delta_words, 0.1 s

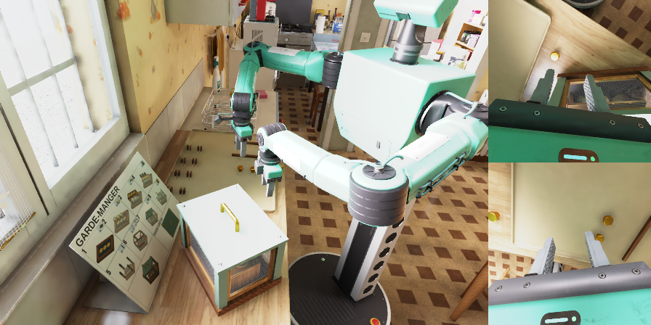R 11 649 1048, 0 100 0, -35 0 94, 46. L 102 631 789, 1 99 10, 23 10 -97, 46. Base. Camera 837, 2 56 83, 100 -4 0

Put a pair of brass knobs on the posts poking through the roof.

R right 10 down 43 away 42 ccw 10 L right 9 down 55 away 23 tipnear 3 cw 9 tipleft 1 B500500500
